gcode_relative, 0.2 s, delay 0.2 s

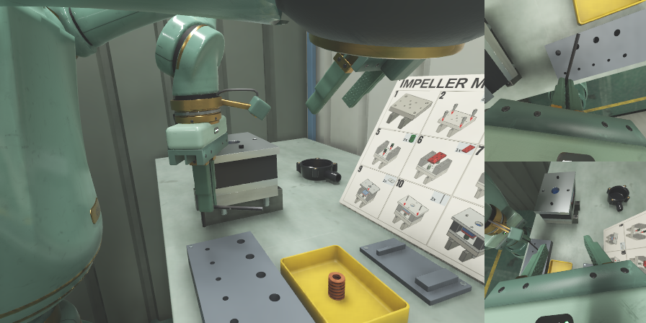R 510 -117 248, -23 67 -71, 95 32 0, 70. L 322 -77 114, 0 0 -100, -51 -86 0, 4. Base. Camera 265 -479 287, 26 92 -27, 95 -29 -7

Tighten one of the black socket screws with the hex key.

T2 G91 G1 X3.2 Y2.7 Z20.5 A-0.1 B-0.1 C3.1 S0.0
